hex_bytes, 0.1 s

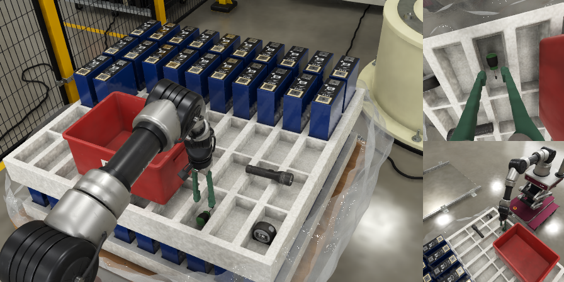R -93 1091 1060, 0 100 0, -87 0 49, 36. Camera 1558, -4 63 78, 100 6 0

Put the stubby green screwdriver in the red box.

7FD8068188008008009ED
